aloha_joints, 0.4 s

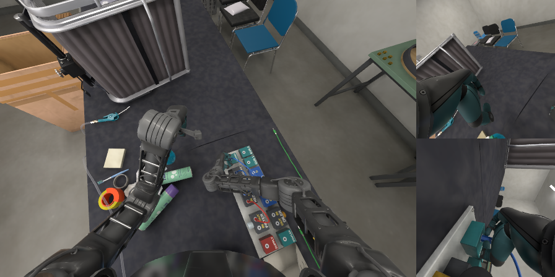R joints 33 16 -100 79 -21 -99 58, 407 -141 57, 21 -82 -53, 97 25 0, 4, tips 14 33 107, 19 59 109, 6 45 63, -10 44 56. L joints 20 1 -27 131 -7 -115 23, 450 91 419, 0 0 -100, -100 0 0, 11, tips 18 -28 106, 18 -65 107, 6 -43 75, -10 -41 66. Torso joints 507. Base. Head 0 69. Camera 216 0 896, 36 0 -93, 0 -100 0
[0.352, 0.021, -0.475, 2.284, -0.127, -2.009, 0.408, 0.11, 0.018, -0.028, 0.106, 0.018, -0.065, 0.107, 0.006, -0.043, 0.075, -0.010, -0.041, 0.066, 0.579, 0.279, -1.737, 1.375, -0.358, -1.733, 1.008, 0.04, 0.014, 0.033, 0.107, 0.019, 0.059, 0.109, 0.006, 0.045, 0.063, -0.010, 0.044, 0.056, 0.507, 0.000, 0.000, 0.000, 0.000, 1.200]

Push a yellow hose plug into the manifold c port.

[0.352, 0.021, -0.475, 2.283, -0.127, -2.008, 0.408, 0.12, 0.017, -0.028, 0.106, 0.018, -0.065, 0.107, 0.006, -0.043, 0.075, -0.010, -0.041, 0.066, 0.580, 0.279, -1.736, 1.376, -0.357, -1.733, 1.007, 0.13, 0.017, 0.028, 0.107, 0.018, 0.067, 0.108, 0.006, 0.044, 0.071, -0.010, 0.042, 0.062, 0.507, 0.000, 0.000, 0.000, 0.000, 1.200]
